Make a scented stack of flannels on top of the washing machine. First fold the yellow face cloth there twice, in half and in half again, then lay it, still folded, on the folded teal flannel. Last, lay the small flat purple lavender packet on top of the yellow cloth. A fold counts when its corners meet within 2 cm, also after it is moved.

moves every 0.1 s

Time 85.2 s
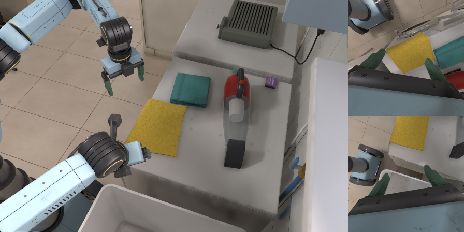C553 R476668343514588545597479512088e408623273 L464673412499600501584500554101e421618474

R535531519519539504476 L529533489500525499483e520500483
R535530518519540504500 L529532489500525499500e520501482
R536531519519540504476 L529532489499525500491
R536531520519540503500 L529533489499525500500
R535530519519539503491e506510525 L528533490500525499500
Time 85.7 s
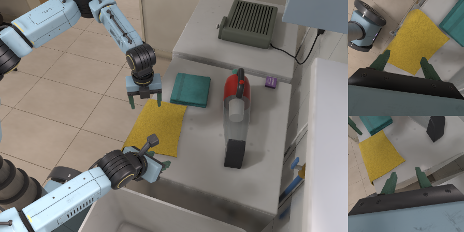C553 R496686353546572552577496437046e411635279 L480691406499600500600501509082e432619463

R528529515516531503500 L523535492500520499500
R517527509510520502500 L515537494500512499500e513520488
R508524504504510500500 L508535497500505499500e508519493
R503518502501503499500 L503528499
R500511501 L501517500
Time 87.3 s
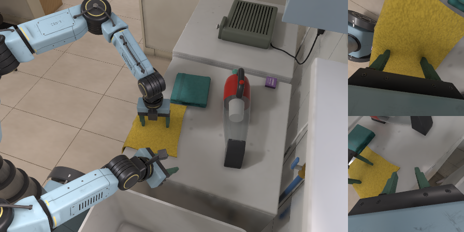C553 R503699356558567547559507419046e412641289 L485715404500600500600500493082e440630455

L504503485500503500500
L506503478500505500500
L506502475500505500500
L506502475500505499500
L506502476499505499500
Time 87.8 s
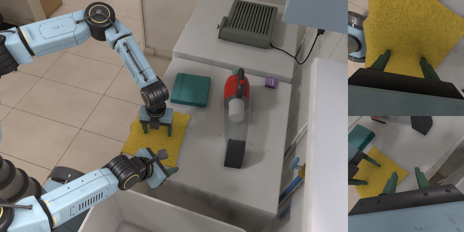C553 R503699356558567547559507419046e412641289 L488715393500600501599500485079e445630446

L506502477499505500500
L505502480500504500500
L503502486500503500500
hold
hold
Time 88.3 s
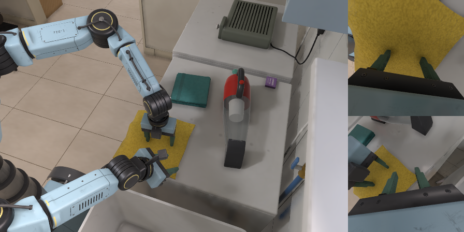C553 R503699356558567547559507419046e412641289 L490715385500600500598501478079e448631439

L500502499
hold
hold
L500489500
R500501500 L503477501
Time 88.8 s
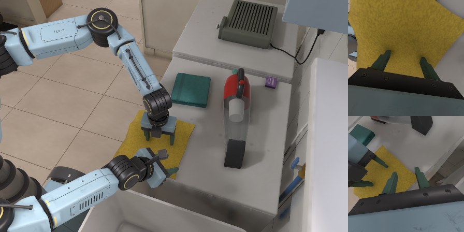C553 R503699356557567547559507419046e412642289 L491711385500600500598500478079e448631440

R500504499499500501500 L514473507501502500500
R500508499499500502500 L525476514503504501494
R501511500499500503500 L533483517503505502500e505495485
R500512499498501503500 L536490518503505502476
R500510499498501502500 L534493518503505501500
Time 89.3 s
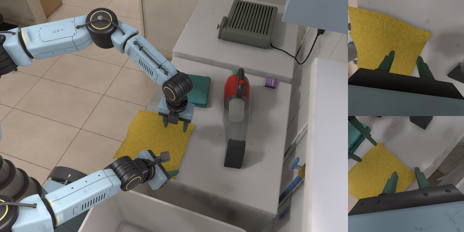C553 R503703356555570545558507419046e412644291 L506702393497600505596504471054e449628434

R500510499 L530497517503505501487
R500509500499500501500 L524506513503504501500
R501508500499500501500 L516516508
R501505500 L508520504501501500500
R500503500 L503519501
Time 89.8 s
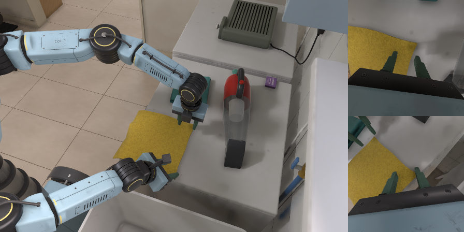C553 R503707356554572544557507418046e412647294 L516708398496600508594507466046e452635424

L501511500
hold
L500500500
hold
R501501500 L500501500
R504507501 L502506500
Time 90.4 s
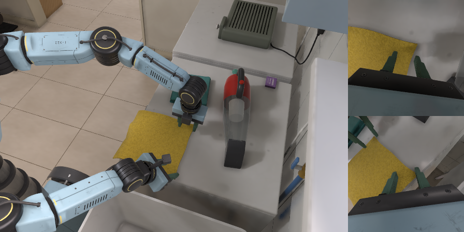C553 R503708356554572544557507418046e412648294 L516710398496600508594506466046e452636423

R507513502 L503512499
R506514501 L503514499
R504511500 L502511500
L501509500
R500509500500500502490 L502507500500500500489
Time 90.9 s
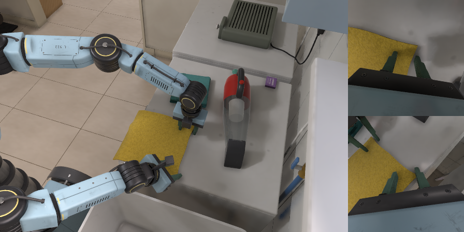C553 R506711356555571544558506418046e411652300 L516715398496600508594506466046e452641420

R498507501 L500505501
R495505505500500502490 L497505502500500500490
R494504507500500502490 L495504503500500500490
R495504507500500502490 L495504503500500500490
R495504506500499502490 L495504503500500500490
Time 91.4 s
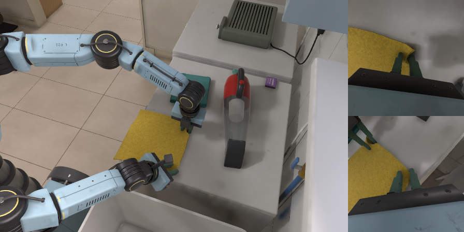C553 R505711358555571544557507418019e412651299 L515715398496600508594506466017e452639424

R495503506500499501490 L495504503500500500492
R495503506500500501492 L494504503501500500493
R496503504 L494504503
R497503503500500501495
hold
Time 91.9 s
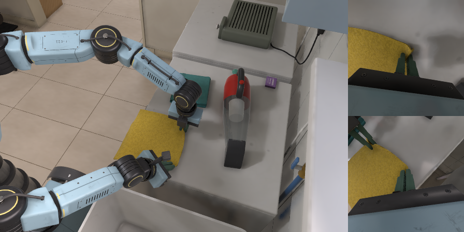C553 R503711360554571544557507418003e412650299 L512715399497600509594506466007e451638428

hold
hold
R495491503497496496500 L495492503498500495500
R489479505494492491500 L491479505496500490500
R484470506492489488500 L486471507495499487500
R480470507492486488500 L483469507495499486500
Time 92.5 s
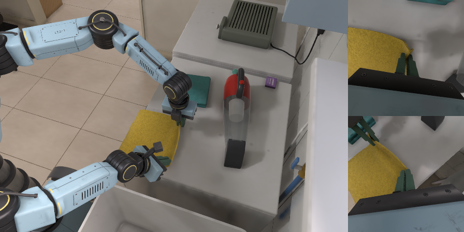C553 R500705362557569544564496423003e413639293 L510709401507600505594495466007e446631442

R477474508492482491500 L480473508496500488500
R474478510493479493500 L478479509497500491500
R473481511493478494500 L476483509497500492500e478493532
R474484511493479494500 L477486509497500493500e477495530
R484491508496487497500 L486492506
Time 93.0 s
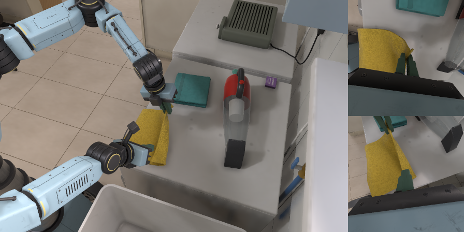C553 R485691368549567555586473456000e412629284 L497695406529596497591472468007e434626463

hold
hold
hold
hold
R500500500500500500500
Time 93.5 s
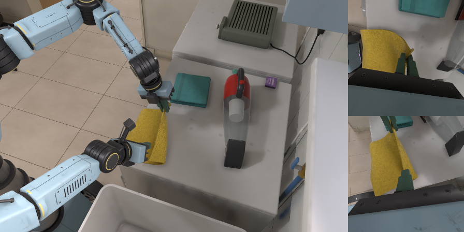C553 R484691368547568556587473460000e412629284 L496695406529596497591472468007e433626464

hold
L500500500
hold
hold
hold
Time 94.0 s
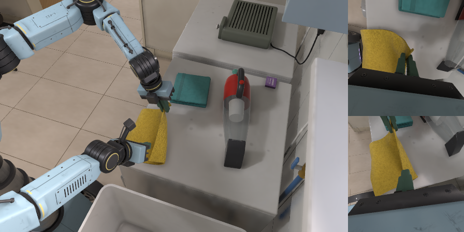C553 R484691368547568556587472460000e412629283 L496695406529596497591472468007e433626464

hold
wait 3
R494505501494501495517
R487510501487501491535e500473517
R484513501484501489500e500486513
R485515501484502487526e502502511
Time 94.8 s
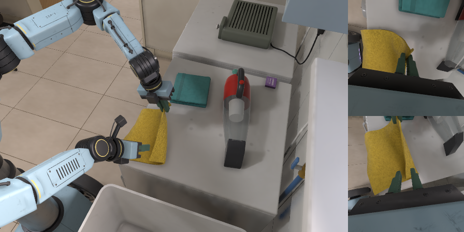C553 R479695369556570544583457464032e412623288 L496695406529596497591472468007e433626464

R489515501485502487500
R490517503487502488506
R492517503489502490500
R494515502490501492500
R497510500494501495500e501510507
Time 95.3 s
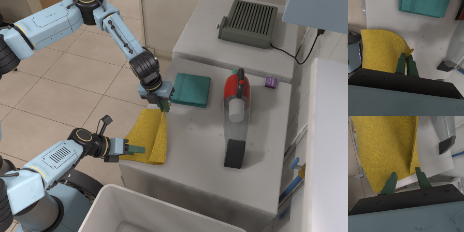C553 R475703370571565526570433475050e413629295 L496695406529596497591472468007e433626464

Re500506500
R500500500
hold
hold
hold
hold
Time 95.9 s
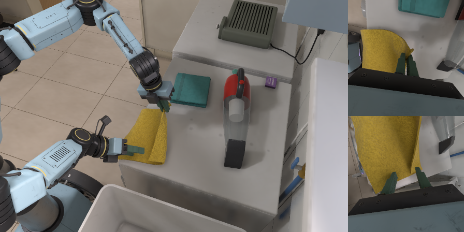C553 R474704370573564525569432475050e413630295 L496695406529596497591472468007e433627464

R508502503e501510502
R517503505e501517502
R520504505e500513507
R520503506e500508511
R518502505e500513508
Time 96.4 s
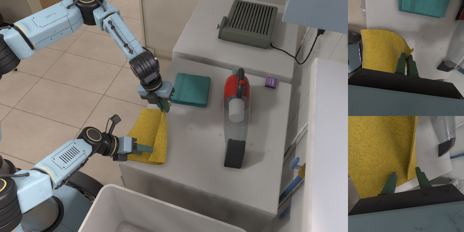C553 R482705372572565524569432475050e413636299 L496695406529596497591472468007e433626464

R516502503499500500496e499515504
R515502502
R514502502
R513502502
R512502502
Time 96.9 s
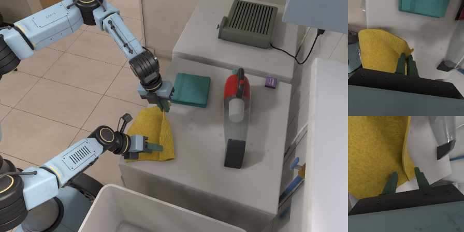C553 R490706373572565524569432476046e413641303 L496695406529596497591472468007e433626464

hold
R503502500
hold
R500501500500500500460
R500501500500500500460
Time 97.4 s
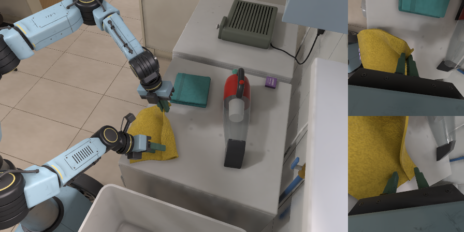C553 R492706374572565524569432476036e413642304 L496695406529596497591472468007e433626464

R501501499500500499464
R500500500
hold
hold
hold
hold
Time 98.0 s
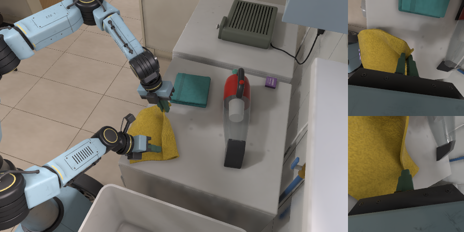C553 R492707374573564524569431476000e413642304 L496695406529596497591472468007e433626464

R498496502500500500512 L502493501
R497493503500500500524 L504486502
R496492503 L505483502
R496492504500500500521 L505484502
R497493504 L505485502
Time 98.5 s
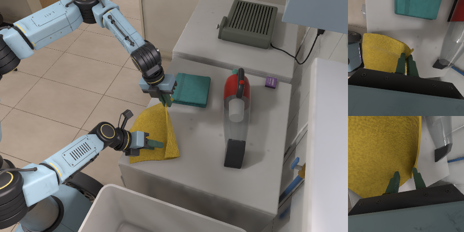C553 R491703375573564524569431476034e413640304 L498688407529596497591472468007e433625464

R497494504 L504487502
R498496502 L502493501
hold
hold
hold
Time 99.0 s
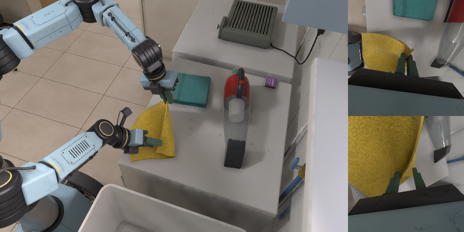C553 R490702376573564524569431476034e413638304 L499685408529596497591472468007e433624464

hold
hold
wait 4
R503501502500500500521
R508501503500500500522
R512501504
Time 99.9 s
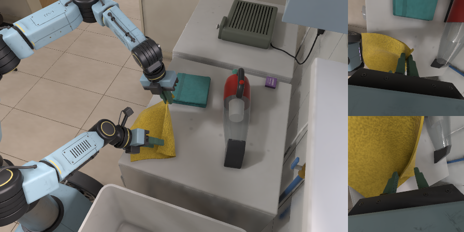C553 R492702377573564524569431476050e413639305 L499685408529596497591472468007e433624464

R515501504e498514510
R515502503
R514502502
R509501502
hold
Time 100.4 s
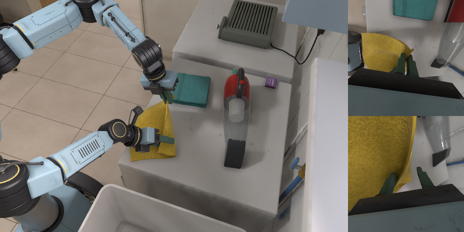C553 R499703378572565524569432476056e412644311 L499685408529596497591472468007e433624464

L500499500
R500499499500500500460
R500499500500500500460
R500500500500500500460
R500500500500500500462
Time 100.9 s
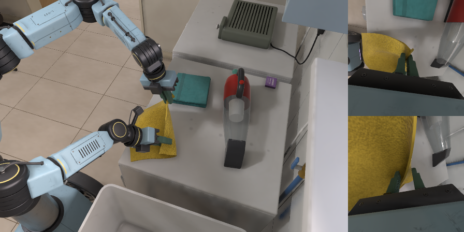C553 R499703378572565524569432476031e412644311 L499685408529596497591472468007e433624464

hold
R500500500
hold
hold
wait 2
R498490497 L505501499
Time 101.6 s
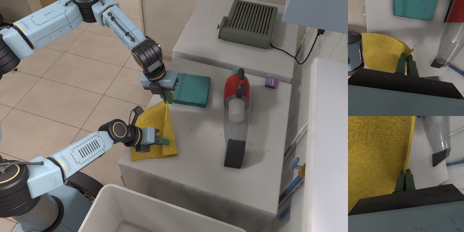C553 R498702378572565524569432476003e412644311 L499685408529596497591472468007e433624464

R497479495 L510501498
R497474493 L513501497
R497473493 L513502497
R499473491 L514503496
R500474490 L515504494
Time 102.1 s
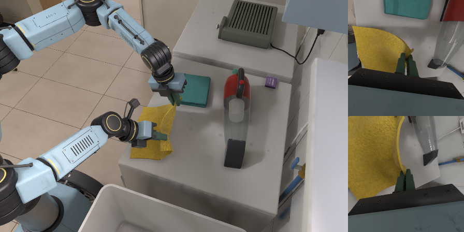C553 R497688374572565524569432476003e413635304 L507686406529596497591472468007e436624459

R501478491 L513504493
R501482493 L510503495
R500490496 L506501498e503498495
Le501497498
hold
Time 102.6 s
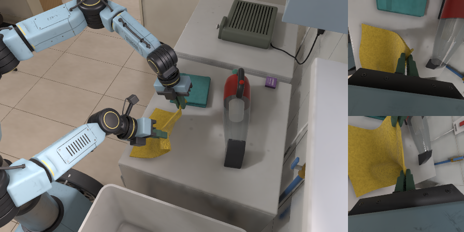C553 R497682371572565524569432476003e413630300 L510687404528596497591472468007e439623455

R500500500
hold
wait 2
R493508508 L495508505
R485517516 L489516510
R479522519 L482521514
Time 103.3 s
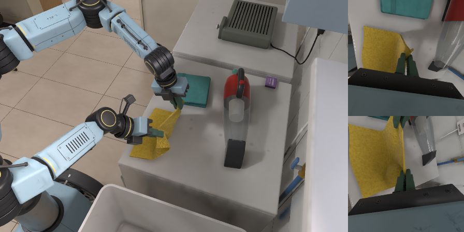C553 R493686376573565524569432476003e413632302 L507692407529596497591472468007e438625458

R475523517 L477523514
R475524514 L477523512
R478523512e499508505 L480521511501500502500
R483522509 L484521509502500505500
R487520507 L487520506503500508500
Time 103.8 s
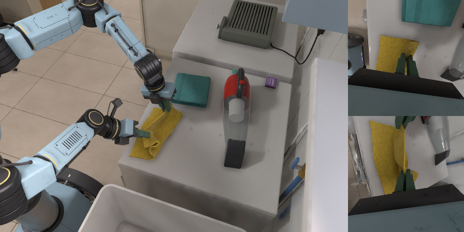C553 R482699383573564524569431476003e413637305 L496704413524597499592477468007e432629465

R489519504 L490518504503500508500
R491516503 L491515504502500506500
R495509502 L495508503501500504500
hold
L500500499
